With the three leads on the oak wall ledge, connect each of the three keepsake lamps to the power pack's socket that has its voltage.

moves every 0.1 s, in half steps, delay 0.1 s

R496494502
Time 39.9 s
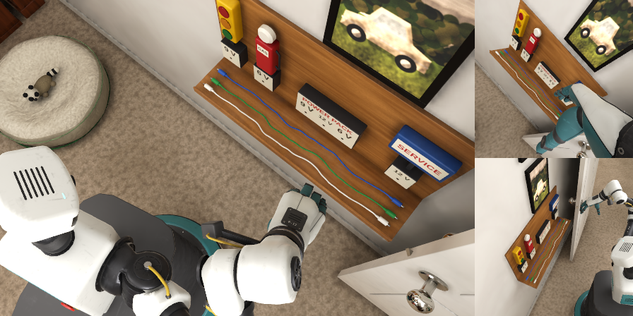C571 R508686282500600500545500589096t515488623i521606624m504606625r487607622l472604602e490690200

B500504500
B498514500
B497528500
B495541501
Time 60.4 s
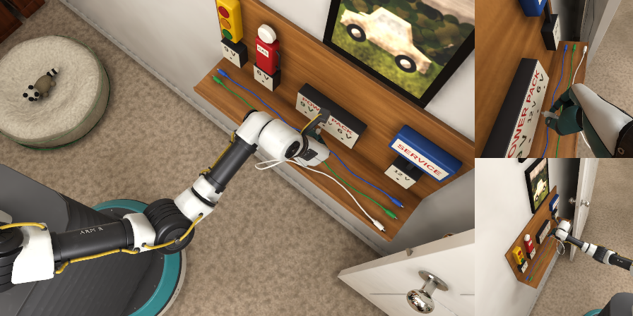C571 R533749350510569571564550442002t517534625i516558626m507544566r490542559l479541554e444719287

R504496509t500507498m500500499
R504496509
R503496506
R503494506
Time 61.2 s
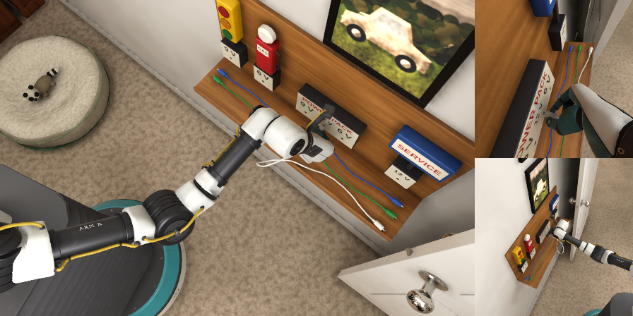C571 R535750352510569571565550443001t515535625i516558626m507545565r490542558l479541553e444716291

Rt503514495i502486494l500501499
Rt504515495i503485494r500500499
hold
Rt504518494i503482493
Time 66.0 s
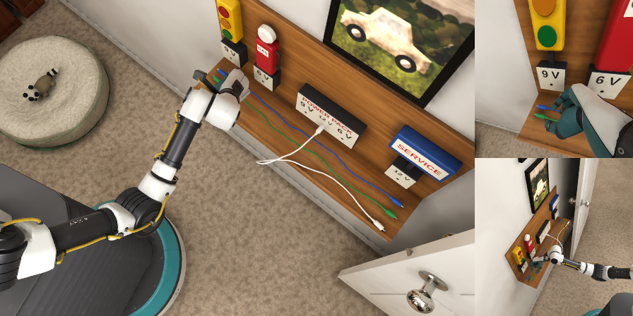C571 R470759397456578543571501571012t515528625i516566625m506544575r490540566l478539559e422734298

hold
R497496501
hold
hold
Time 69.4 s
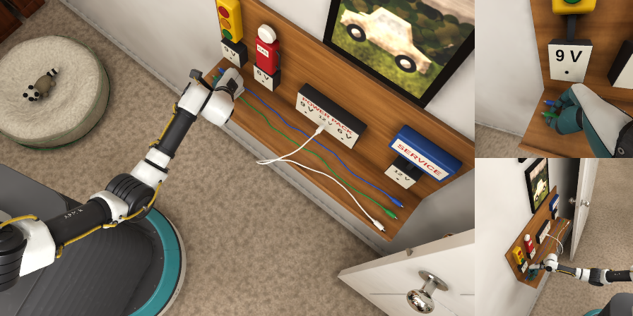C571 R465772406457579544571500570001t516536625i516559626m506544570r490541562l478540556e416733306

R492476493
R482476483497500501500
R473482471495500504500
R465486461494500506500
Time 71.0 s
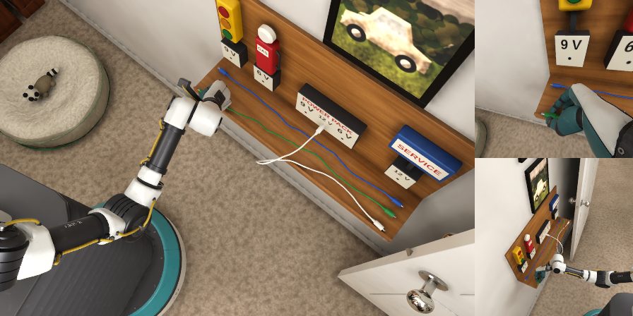C571 R455770394451578538570510571001t516535624i516559626m506544569r490541561l478540555e412741295

R497504498i500498499
R497506498m500500502r500500502l500500501
R497510498i500499499l500500501
Ri500499500
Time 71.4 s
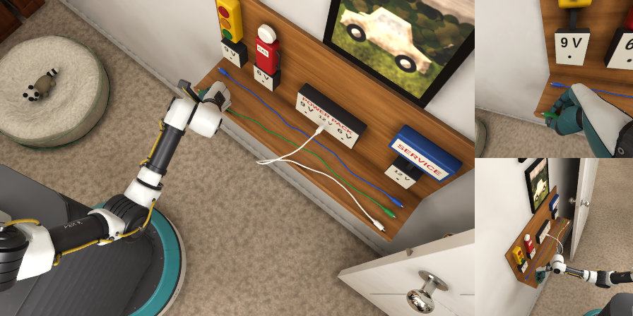C571 R455772394451578538570510571002t516534625i516559625m506544571r490541563l479540556e412741295

Rr500500501l500500501
Rm500499501
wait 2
R496500500t500508498i500496499
R496496500t500512496i501492497m500500498r500500498l501500498
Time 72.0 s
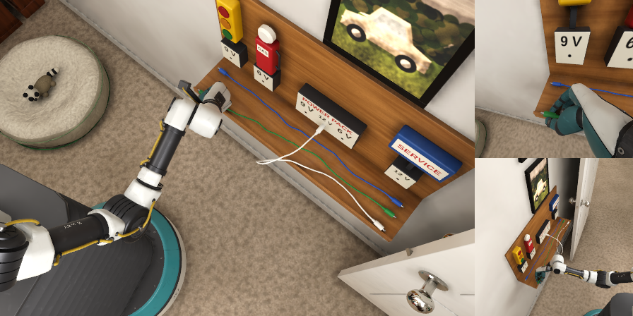C571 R455772394451578538570510571002t516534625i516559626m506543572r490541563l478540557e412741295

R496490500t501514495i502489496m500500497r500500497
R497482498t501513496i502488496m500500497l501501498
R497464494500504500500t501508498i502491498m500500497r500500497l501501498
R498450487499512502500t500505499i501494499m500500497l500500498
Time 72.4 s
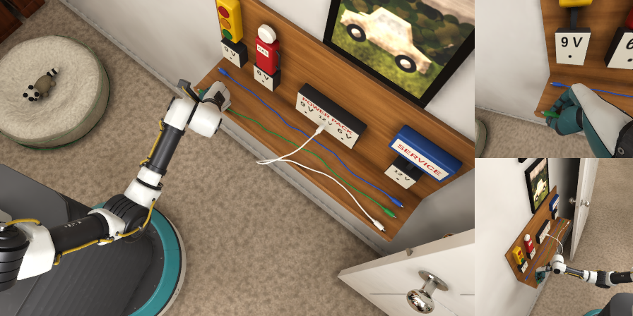C571 R454771394450578538570511571000t516536624i516559625m507543569r490541561l479540555e412741295

R504438477499528509500r500501498l500500498
R510436467499544513500i500494498m500501499l500500499
R516436461497554517500t501507498
R516438463499554518500t501509497i501493497m500501499
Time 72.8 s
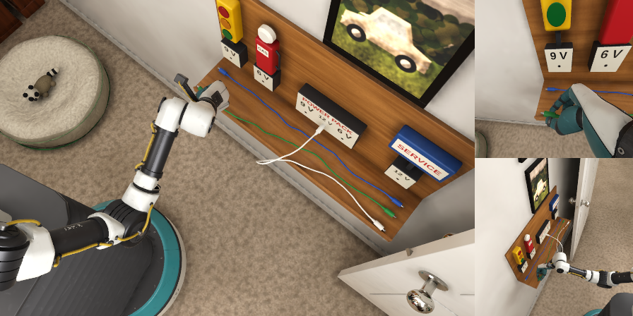C571 R456760390454576546581515557001t516535625i516559626m507544567r490542559l479540553e411743291

R520446465499554518500t501510497i501492497r500501499
R523454467497556517500t501510497i502490497m500500498r499501498l500501499
R527464469497556517500t501511497i502488497m500500497
R532472472497556517500t501512496i502487496l500501498
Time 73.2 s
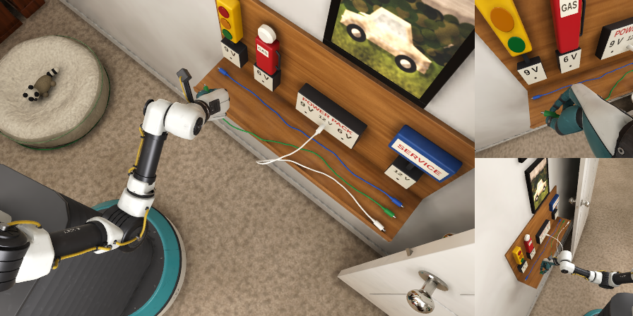C571 R462749382468572562595527517001t516536624i516559626m507545565r490543557l479541553e409744290

R538482474497556517500r500501499
R542488476497556517500
R543492477500554516500t501510497i502490497
R546496480498554515500t501512496i502489496r500500499
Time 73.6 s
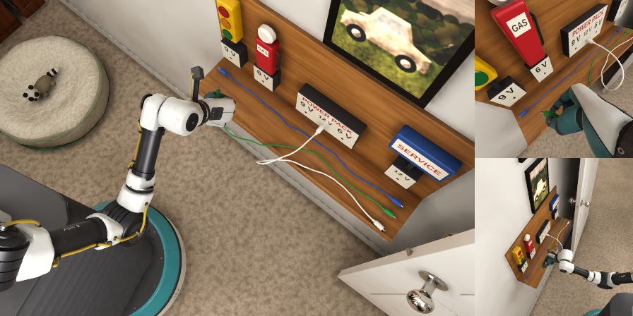C571 R471746377486569570590539480001t516536624i516559626m507545563r490543556l478542551e411742293

R547500486498552515500t501508497i501492497
R549502496498548515500t501507498i501493498m500500501r500499500l500500501
R551504508497540512500t501506498i501494498m500500502r500499502
R550506522498532508500l501499502
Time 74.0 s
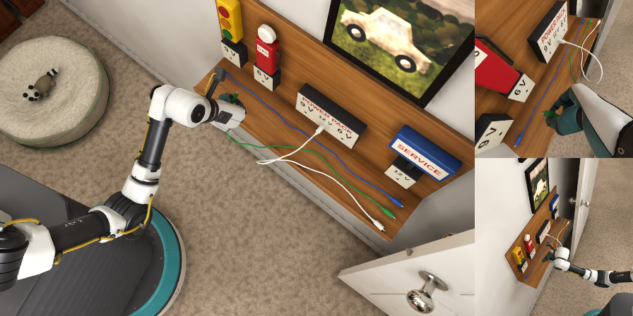C571 R482746375503569572573547451001t517536624i516559626m507545564r490543556l478542551e415738300

R545510530499524506500t500506499m500500502r500499502l501499502
R537510533500516504500t500507498i501493498r500500501
R526506527t500508498i501491498
R517502519500506500500t500510497i501490497m500500499r500501499l500501499
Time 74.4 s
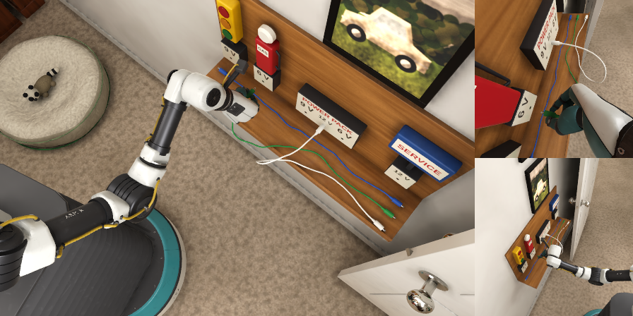C571 R490749381510570570564550441001t517535625i516559626m507545566r490542558l479541553e417732307

Rt500508498i501491497m500500498r500501498
R499496502t500506499i501494498m500500499r500500499
Rt500506498m500500501r500499501l501500501
Rl501499501
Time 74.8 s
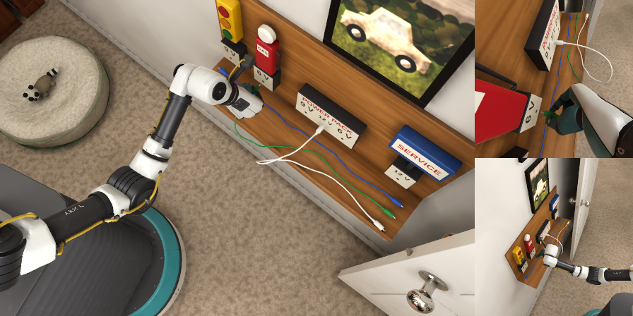C571 R493750383512570570562550439001t516535625i516559626m507545564r490543557l478541552e418730309

hold
hold
hold
hold
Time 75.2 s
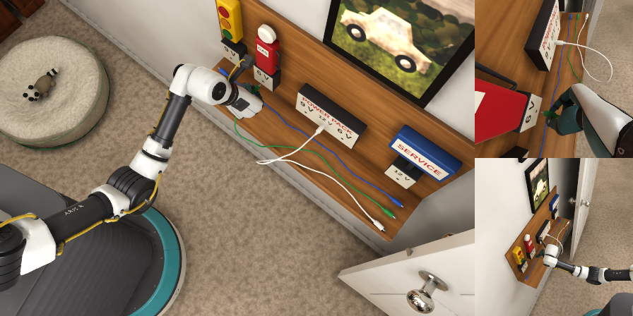C571 R493750383512570570562550439001t516535624i516559626m507545566r490542559l479541553e418730309

R501496503503498499500t500507498i501493498
R503496506504496498500
R505496507
R505494507
R507494508
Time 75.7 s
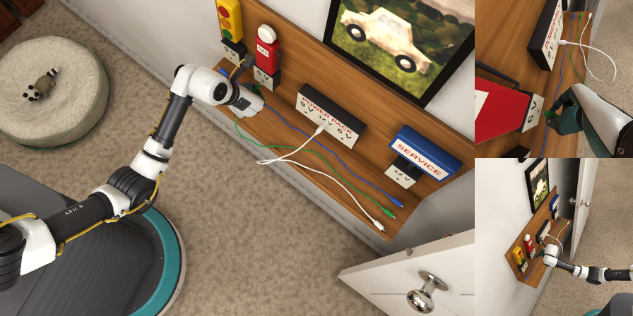C571 R494750384511569571563550441001t516535624i516559626m507545566r490542559l479541553e419729309

R507494508r500501499
R505496507
R503496506
Rt502507498i501492497m500500499
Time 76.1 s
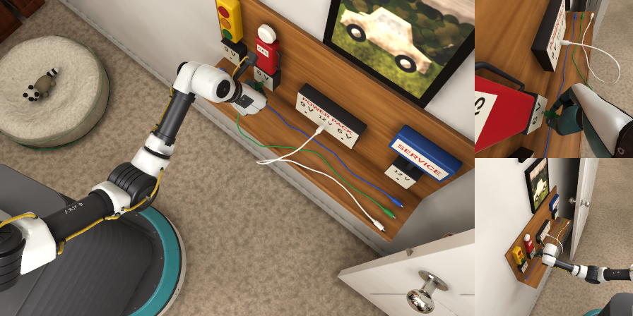C571 R495750386511569571563550441001t515536624i516559626m507545566r490542558l479541553e419728311

Rt503509498i502490497l500501499
Rt503510497i502489496m500500498r500500498
Rt503512497i502488496l500501498
Rt503513496i502486495m500500498
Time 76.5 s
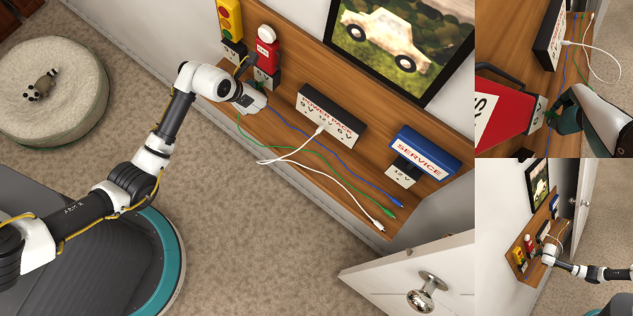C571 R495750386511569571563550441001t515536624i516559626m507545565r490542558l479541552e419727312

R500494504t504520493i504480492
R499492506500502500500t504523491i504478491
R500492507500504500500i503477490r499501500
R498490511500504500500t504521491i501476489
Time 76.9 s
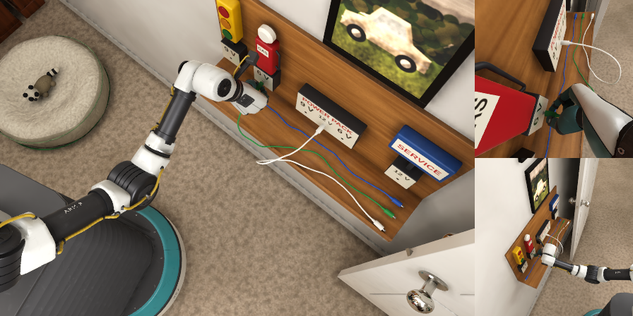C571 R496750386512570571563550440000t515537624i519559626m507545563r490542556l478542551e420727312

R500490512t505521492i500475489
R500490512500502500500t507520492i500476489r500500499
R501492510500504500500i504477490
R501494510500504500500
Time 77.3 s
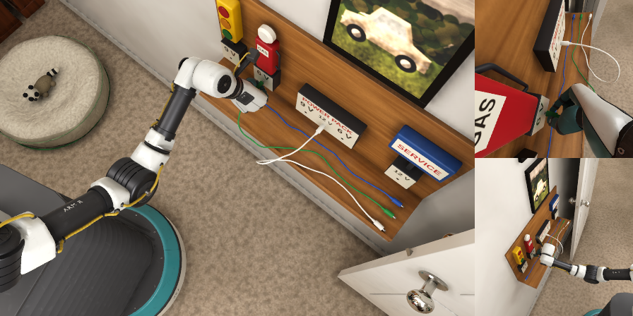C571 R496749387513571570561550438000t514538624i516559626m507545563r490543556l478542551e420725314

R503494511
hold
hold
Rt508521491
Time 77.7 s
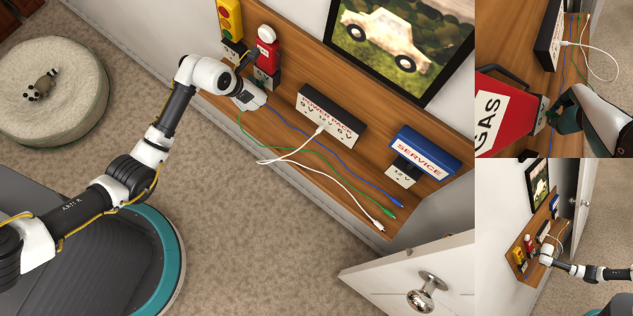C571 R496749388514571569560549437000t514538624i516559626m507545563r490543556l478542551e420724315

R499494506
hold
R496494502
R496494500t506516494i503482493
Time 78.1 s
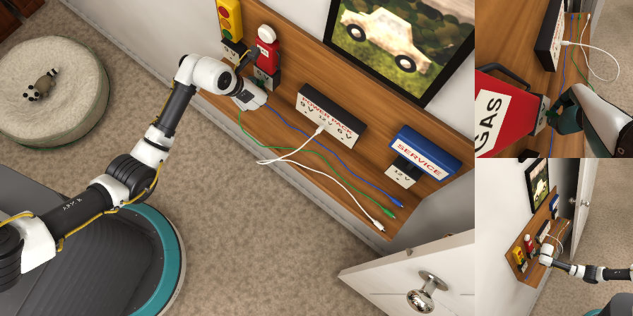C571 R496749388514571569560549437000t515538624i516559626m507545563r490543556l478542551e420724315

R494494499t502506498i501494498
R495494497t499499500i500501500
R495492497t499497500i500503500
R494492494t499495500i499504500
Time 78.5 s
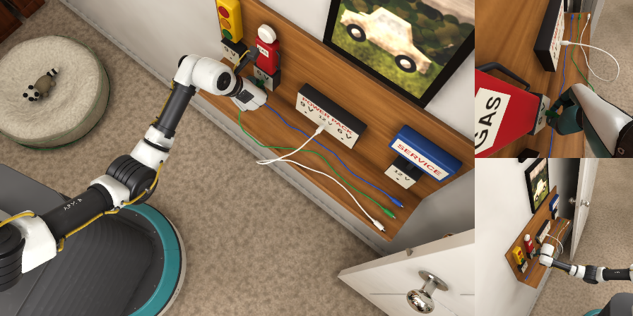C571 R496749388514571569560550437001t515537624i515562626m507545563r490543556l478542551e419725315

R494486487t500489500i500508499m500501503r500498504l500498504
R493478480i499508499m500499504r500499504l500499503
R488462465500496500500i500504499m499499508r500498507l501498506
R478448455501490498500t500498500i500499500m499498508l501499504
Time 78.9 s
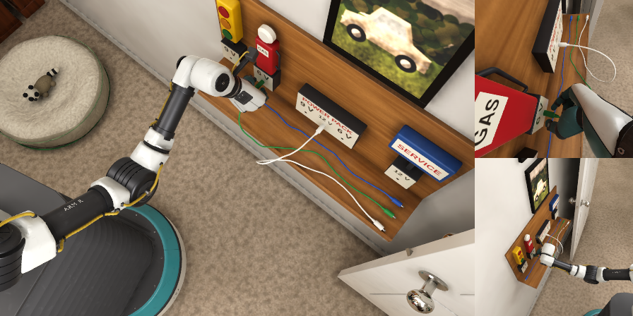C571 R495747386514571569560550437014t515528624i515569625m507545565r490541559l478540553e419726313

R462450458500474493500i500498500m499500506r500500504l500500503
R446458469500458488500m500500502r500500502l500500502
R437470482501448487500i500499500m500501502r500500502l500500502
R439476490502446485500t500493500i500506500
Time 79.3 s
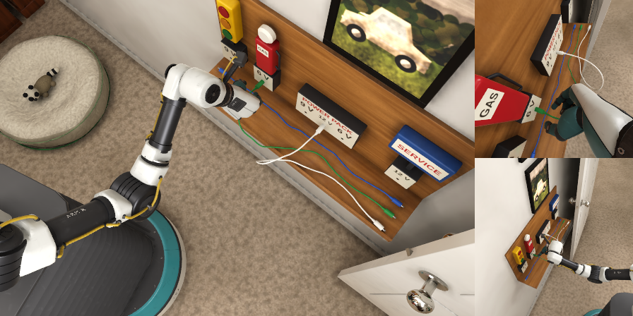C571 R488738378506570571571547448015t515526624i515569625m506543572r490541564l478540558e419732305

R445486496502446485500t500481500i500518500r500500502
R449492501502448485500t500470500i500529500m500500501
R454500508502446485500t501471499i500528499
R458508513502446485500t500478498i500519498
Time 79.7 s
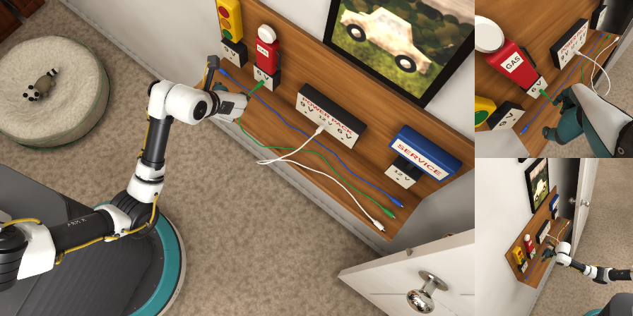C571 R475736377484570570591537483049t515504625i515592626m506544574r490541566l478539559e418738295

R464518519502446485500i500509498
R470524524502448485500
R476532530501448487500t500499500
R481536533502448485500
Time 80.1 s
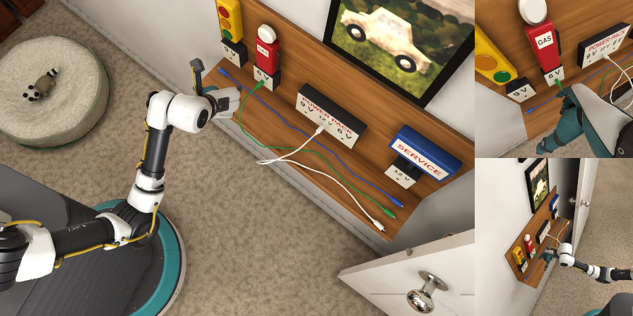C571 R468740382467572561594528518072t515487623i515605624m506544574r490541566l478539559e418739291

R484540537502448485500
R484544539503448486500
R485550542503452488500
R490552542503458488500
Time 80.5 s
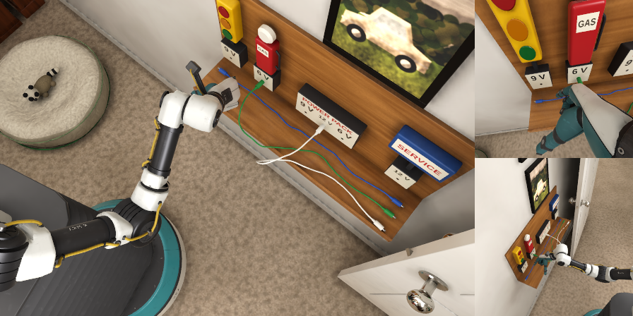C571 R465748388455575549585520548072t515488623i515605624m506544574r490541566l478539559e419738293

R494552543502470489500
R499548538501480494500
R499538530500490496500
R499524518
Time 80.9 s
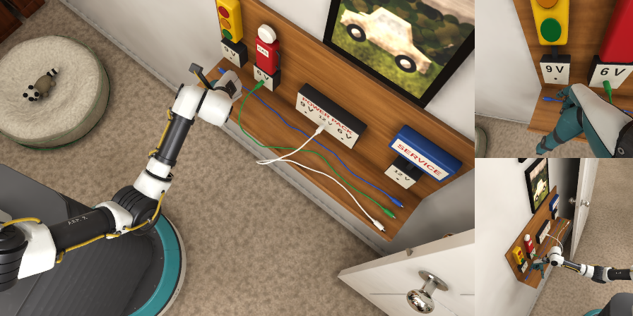C571 R464761397450578538572514568072t515488623i515605624m506544574r490541566l478539559e419734301

R498510508
R497502501500500500500
R498496499
hold
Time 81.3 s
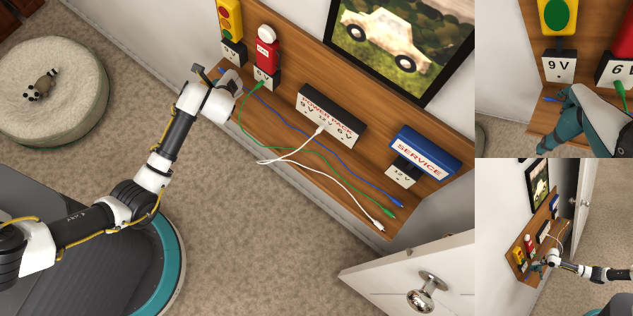C571 R464763398450578537572513568072t515488623i515605624m506544574r490541566l478539559e419734302

hold
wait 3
R493500512501508498500
R487506527501516498500
R482514540500522500500
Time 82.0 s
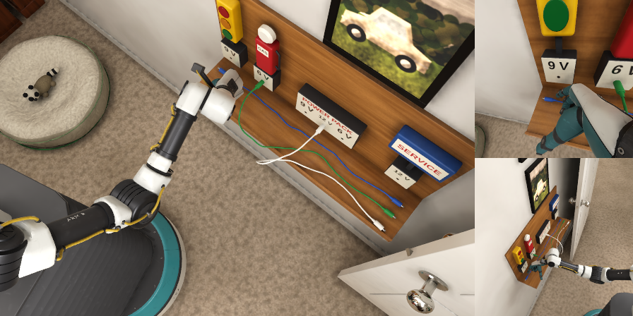C571 R464764400451578539574513566072t515488623i515605624m506544574r490541566l478539559e417734304

R481518542500524500500
R485520530498518499500
R490522510
R487516490
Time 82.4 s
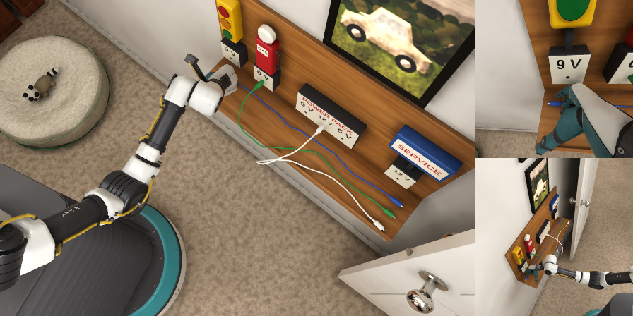C571 R461768407457578545582514555072t515488623i515605624m506544574r490541566l478539559e411734309

R481508477
R475500472
R474496473
R474496473
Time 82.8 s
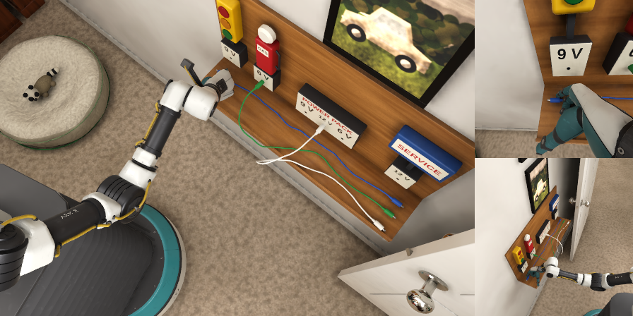C571 R458770403458578545583513555072t515488623i515605624m506544574r490541566l478539559e408739304

R475492474
R484482484
R496472495503498499500t500505502i500490502
R514474503504490498500t500512502i500483502
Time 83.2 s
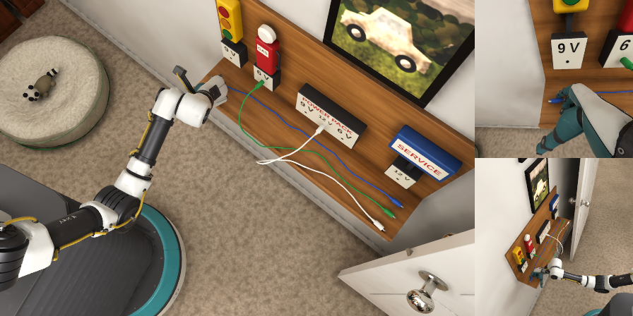C571 R454768399458578545583513555072t515488623i515605624m506544574r490541566l478539559e406741301

R528486504506480494500t500511501i500484501
R535492504507474492500t500512500i500489500
R533494503508472491500t500509500i500489500
R533492503508472491500t500511500i500488500
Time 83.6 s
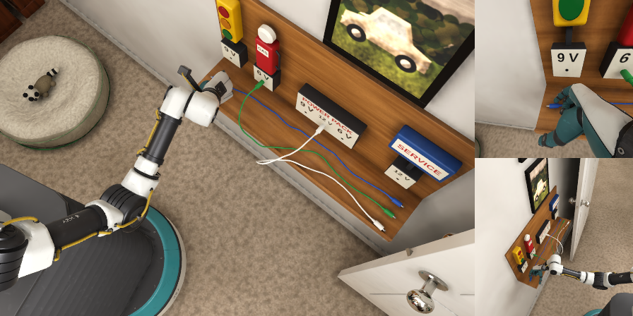C571 R460766400455578542575508566048t515502625i515587625m506544574r490541566l478539559e414737301

R530492504507474492500t500512500i500488500
R524492502506480494500t500510500i500488500
R516492500505486496500t500510500i500495500
R507494500504492498500t500509500i500494500
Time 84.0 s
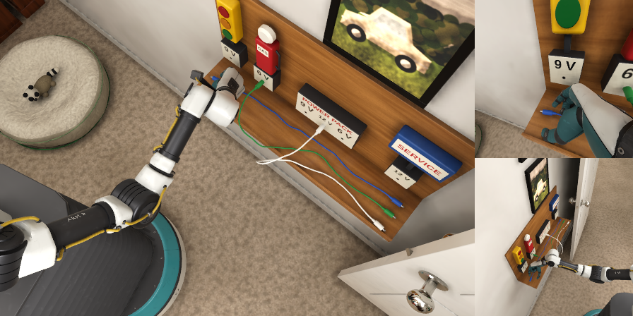C571 R465765401452579538564502577030t515513625i515574626m506543574r490541566l478539559e420733303

Rt500510500i500496500
Rt500500499i500495499
Rt501505499i501491498m500500498r500500498l501500499
Rt500501500i500498500m500501500r500499500l501500500
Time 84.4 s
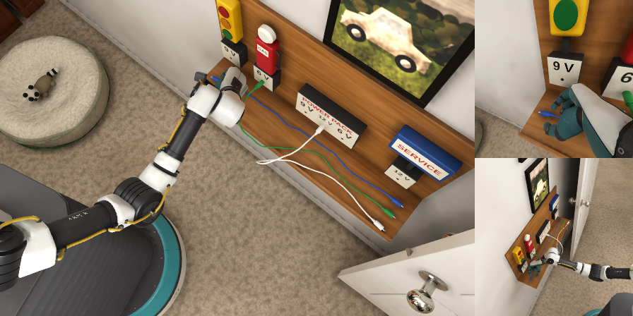C571 R466765401451579538561500579017t515523625i515568626m506543574r490541566l478539559e422732303

Rt500507499i500496499m500500499r500500499
Rt501509498i501494498m500500497r500500497l500500498
Rt500501500i500501500m500500501r500500501l500500501
Ri499505501r500500501
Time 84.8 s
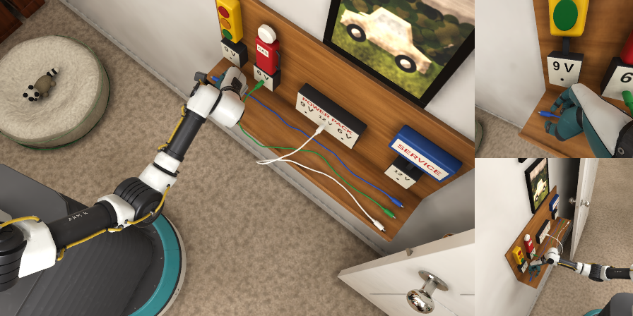C571 R466765401451579538561500579010t515528623i516562624m506544573r490540565l479539559e422732303

R496498500m500500502
Rm500500501
hold
hold
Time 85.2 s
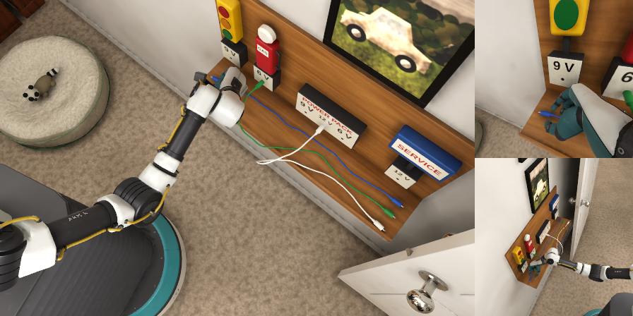C571 R466765401451579538561500579014t515526624i515566625m506544574r490540566l479539560e422732303

R494502510t500501500
R490508522500498500500t500505499i500497499m500500498r500500499l500500499
R488514525t500501500i500501500m499500500r500500501l500499500
R488520521t500503500i500498500m500500499r500500499l500500499
R491520511t500502500m500500498r500500497l500500498
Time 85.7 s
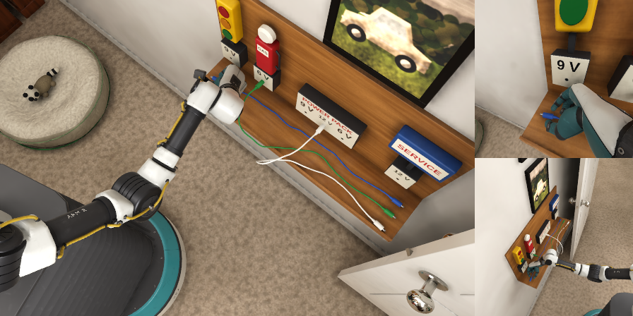C571 R465768405451579537560500580011t515529624i515565625m506544574r490540566l479539559e421729307

R494518503i500498500m500500497r500500497l501500497
R496514500t500498500i500501500m500500501r500500501l500500501
R496508500
Rl500500502
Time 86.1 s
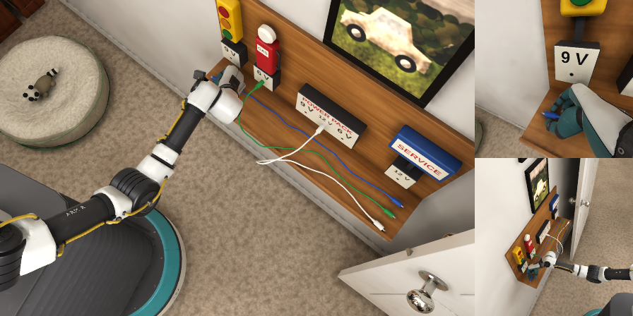C571 R464772406451579537560500580009t515530624i515564625m506544572r490540564l479539557e420729308

Rt499498501m500500501
hold
Rt499497501
R497500498
hold
R497498498t498497501
Rt499503500i500497500
Rt499504500
Rt499505500
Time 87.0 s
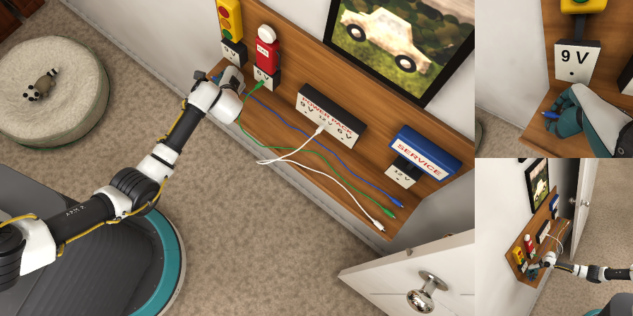C571 R464772406451579537560500580010t516529625i515565625m506544574r490540566l479539559e420729308

Rt499505500i500497501
R497498501t499505500i500497501
Rt499506499i500496500
Rt499506500i501493500
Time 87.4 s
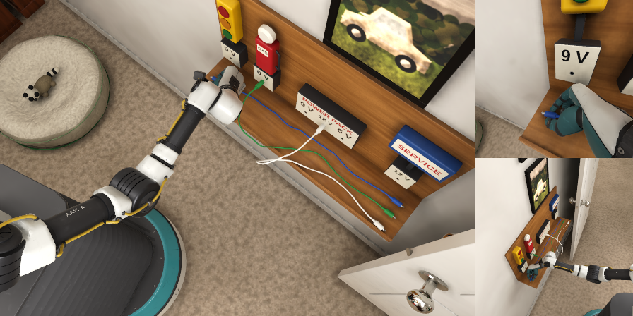C571 R464772406451579537560500580004t516533625i516562626m506544574r490540566l479539559e420729308

Rt499503500i501493500
Rt499503499i501495499
Rt499504498i500495498m500500497r500500498l500501498
Rr500500497l501500497
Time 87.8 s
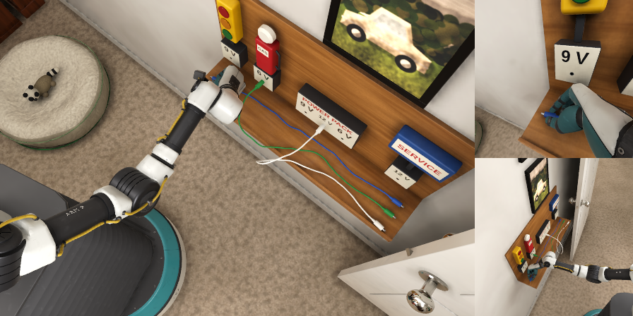C571 R464772406451579537560500580001t516535625i516559627m506544574r490540566l479539559e420729308

Ri500496498m500500497
R497496498m500500497r500500497l500500498
R497494498
R497488498
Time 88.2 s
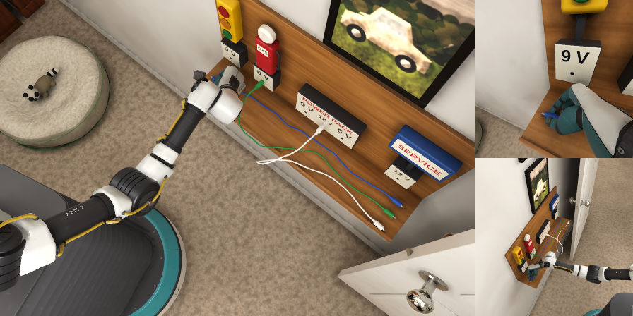C571 R464772406451579537560500580001t516536625i516559626m506544570r490540562l479539556e420729308

R496480495
R488476489498502499500
R479478476496506502500
R468484468495508504500
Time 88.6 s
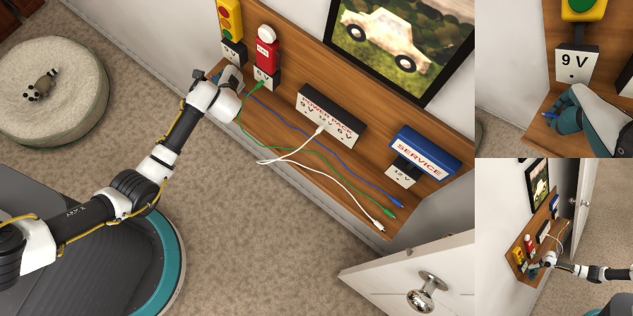C571 R464770405451579537561500579001t515536624i516559626m506544569r490540561l478539556e420731307

R461490459493512508500
R461498459493512508500
R466504462492512507500t501505499m500500499r500501499l501501499
R475508474494510506500
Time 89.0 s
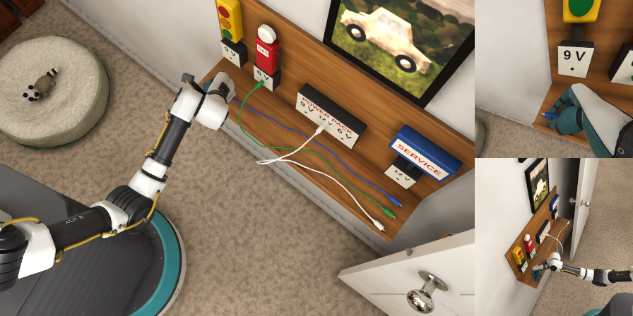C571 R456768397451579538568507573001t515536624i516559626m506544569r490540561l478539556e413740297

R488508489495506504500
R495506497
hold
hold
